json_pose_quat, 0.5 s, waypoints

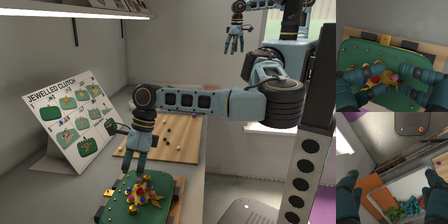R 365 -248 327, 0 0 -100, 0 100 0, 112, tips 19 -66 131, 19 66 131, -19 66 131, -19 -66 131. L 241 647 84, 6 29 -96, 64 -75 -18, 18, tips 19 17 109, 19 -17 109, -19 -17 109, -19 17 109. Base. Camera -167 1001 476, 58 -73 -36, -78 -62 0
{"right": {"position": [0.365, -0.248, 0.327], "rotation": [0.001, 0.000, -1.000, 0.000], "gripper": 0.112, "thumb": [0.019, -0.066, 0.131], "index": [0.019, 0.066, 0.131], "middle": [-0.019, 0.066, 0.131], "ring": [-0.019, -0.066, 0.131]}, "left": {"position": [0.241, 0.647, 0.084], "rotation": [0.127, -0.931, -0.333, -0.079], "gripper": 0.018, "thumb": [0.019, 0.017, 0.109], "index": [0.019, -0.017, 0.109], "middle": [-0.019, -0.017, 0.109], "ring": [-0.019, 0.017, 0.109]}, "base": [0.000, 0.000, 0.000]}

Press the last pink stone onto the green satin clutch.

{"right": {"position": [0.365, -0.247, 0.327], "rotation": [0.001, 0.000, -1.000, -0.001]}, "left": {"position": [0.235, 0.649, 0.082], "rotation": [0.179, -0.794, -0.576, -0.074], "thumb": [0.019, 0.016, 0.109], "ring": [-0.019, 0.016, 0.109]}}
